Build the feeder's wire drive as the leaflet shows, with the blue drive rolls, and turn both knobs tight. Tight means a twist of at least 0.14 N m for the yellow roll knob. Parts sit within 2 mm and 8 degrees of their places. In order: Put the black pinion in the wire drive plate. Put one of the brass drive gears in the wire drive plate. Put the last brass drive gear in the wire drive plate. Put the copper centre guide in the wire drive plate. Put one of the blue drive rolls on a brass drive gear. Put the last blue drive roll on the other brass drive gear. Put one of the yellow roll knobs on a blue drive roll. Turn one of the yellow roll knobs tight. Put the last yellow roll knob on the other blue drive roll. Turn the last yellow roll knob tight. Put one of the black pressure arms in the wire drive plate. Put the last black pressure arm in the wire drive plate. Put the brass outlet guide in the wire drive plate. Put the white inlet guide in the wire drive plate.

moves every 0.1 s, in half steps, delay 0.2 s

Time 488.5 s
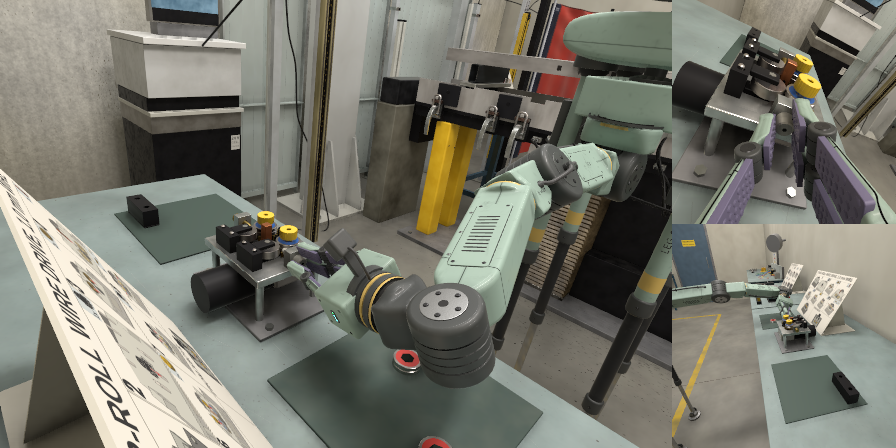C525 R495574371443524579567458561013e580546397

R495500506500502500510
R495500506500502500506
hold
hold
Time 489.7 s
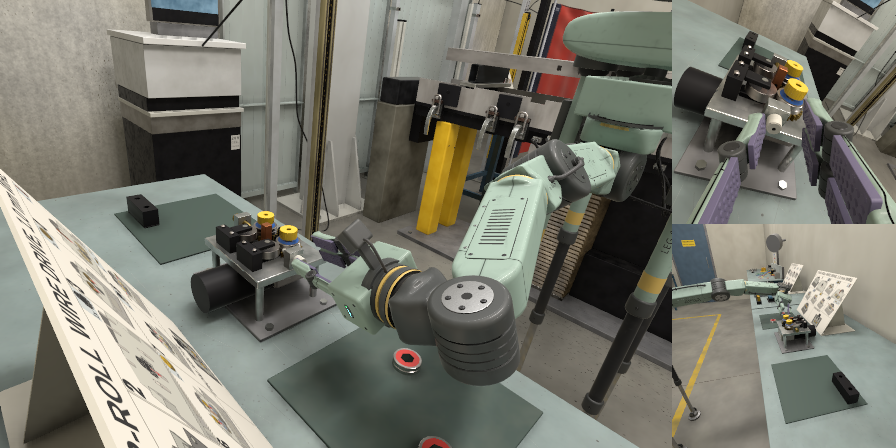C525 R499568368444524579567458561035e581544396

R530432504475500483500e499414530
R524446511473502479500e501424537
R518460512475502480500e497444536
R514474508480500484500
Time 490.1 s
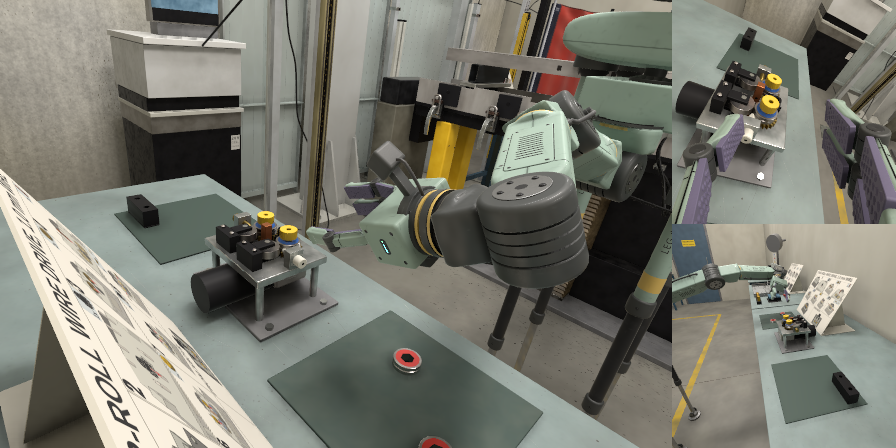C525 R506551367446539575563460566069e582527400

R511482506485500490500
R506490502492502494500
hold
hold
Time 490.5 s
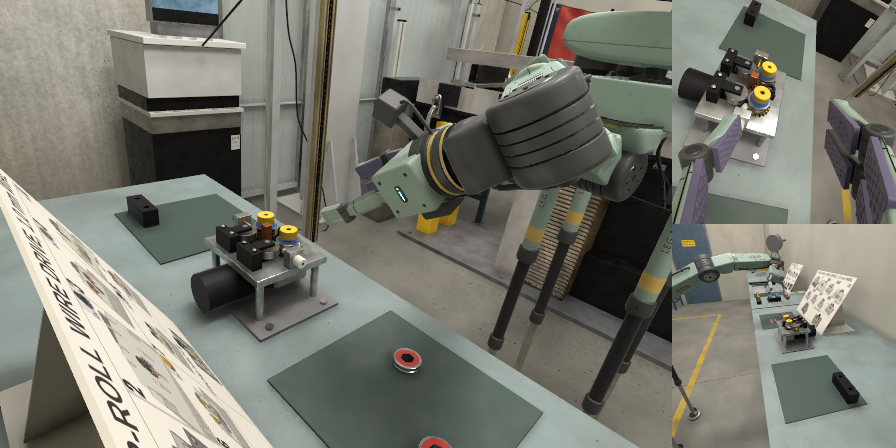C525 R509546369450554568560464572070e581517407

hold
R499500502
hold
hold
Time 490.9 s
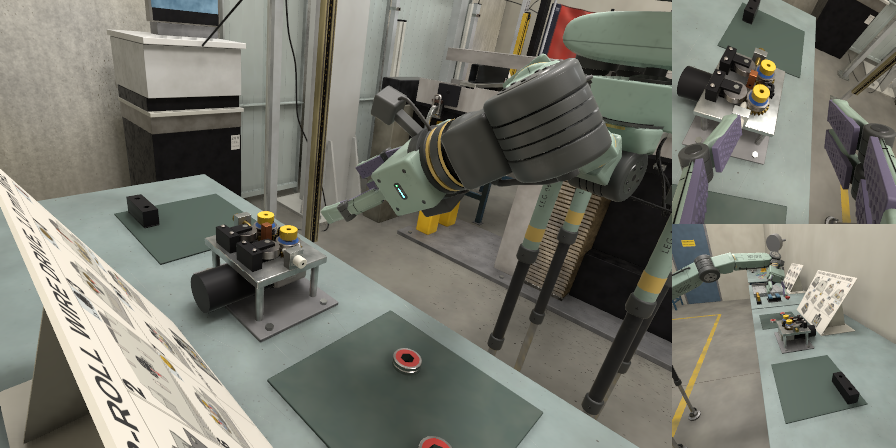C525 R509546369452554569560463571070e581518407

hold
hold
hold
hold
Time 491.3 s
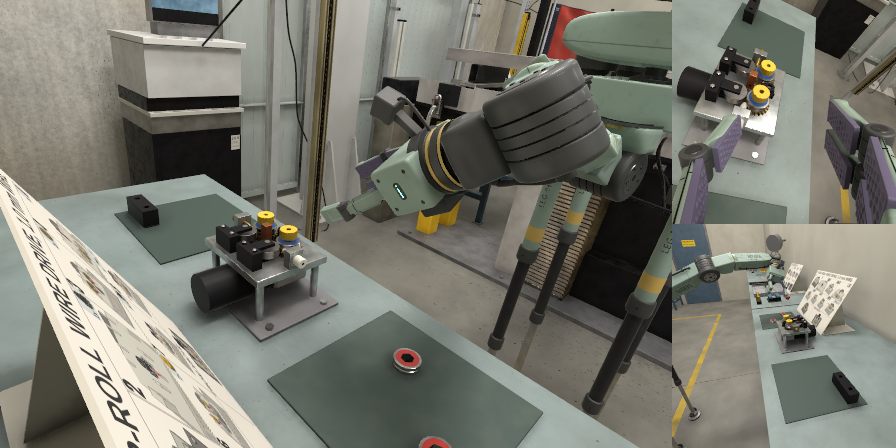C525 R509546369452554569560463571070e581518407

hold
hold
hold
hold
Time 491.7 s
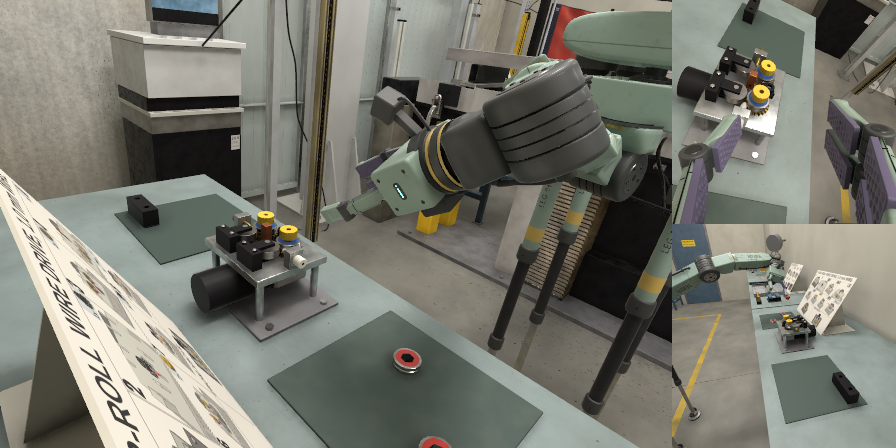C525 R509546369452554569560463571070e581518407

done
